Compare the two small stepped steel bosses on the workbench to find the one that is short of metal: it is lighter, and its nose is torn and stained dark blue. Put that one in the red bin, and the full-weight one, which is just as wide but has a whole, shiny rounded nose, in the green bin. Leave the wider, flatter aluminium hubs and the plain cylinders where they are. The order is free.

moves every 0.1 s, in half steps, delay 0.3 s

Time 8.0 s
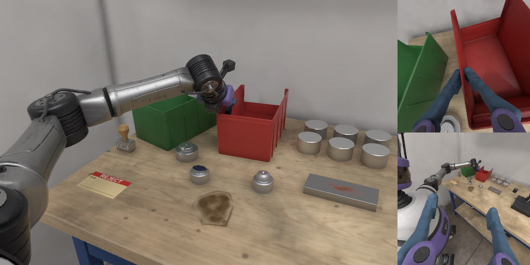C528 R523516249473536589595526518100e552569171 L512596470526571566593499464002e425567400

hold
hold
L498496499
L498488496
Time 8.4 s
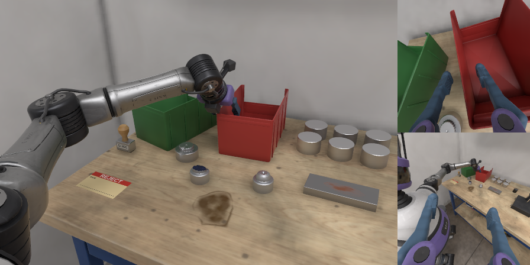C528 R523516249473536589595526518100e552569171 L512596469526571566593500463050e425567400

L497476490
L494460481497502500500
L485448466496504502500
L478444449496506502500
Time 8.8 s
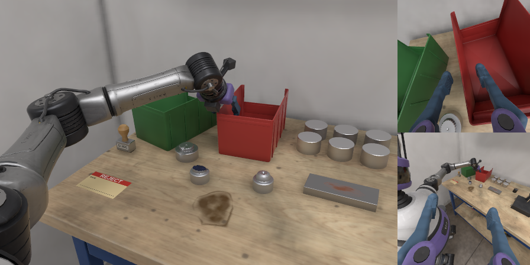C528 R523516249473536589595526518100e552569171 L512594469526571566593500463050e425567400

L475456436496506502500
L475480434496506502500
L473506432496506502500
L471532428495506504500
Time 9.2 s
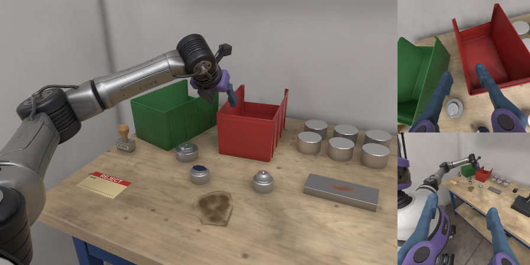C528 R523516249473536589595526518100e552569171 L508583460528572563592500460050e421565400

L469552422493506502500
L467562418493506502500e442496481
L468562419493506502500e449502482
L472558427494506501500e457498480
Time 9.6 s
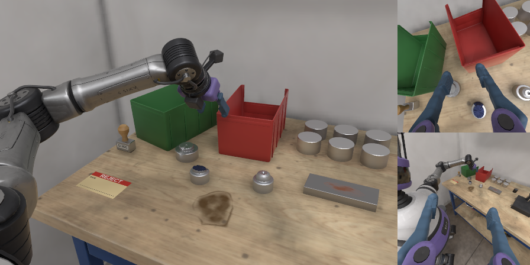C528 R523516249473536589595526518100e552569171 L502586444529574560590501456050e411564397

L477546443496504502500
L485532464496504502500
L493516480
hold
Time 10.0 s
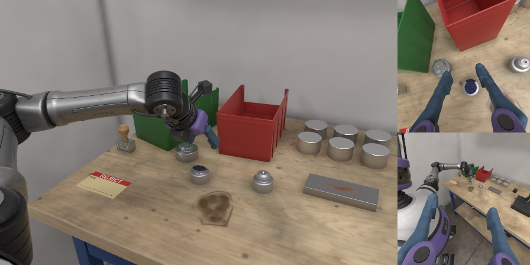C528 R523516249473536589595526518100e552569171 L496597429531576557588500452050e400563393

hold
L500502500
hold
L500506500499500502530
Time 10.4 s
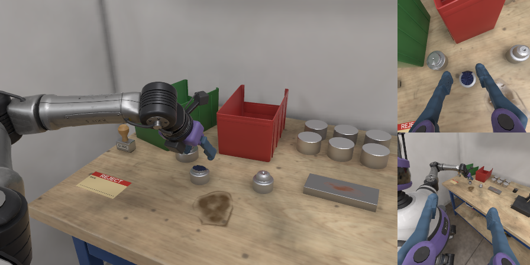C528 R523516249473536589595526518100e552569171 L494601424531577555587500451050e397562392

L500514500
L500530500500500500500
L500546500
L500550500
L500544500
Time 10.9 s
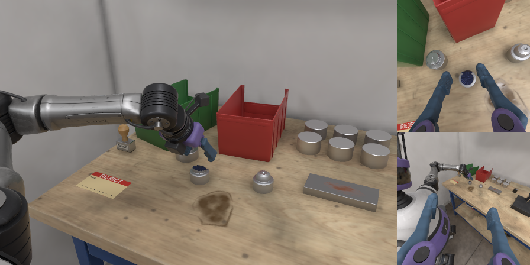C528 R523516249473536589595526518100e552569171 L494603424531578555587500451060e397562392

L500532500
L500522500
L500512500
hold
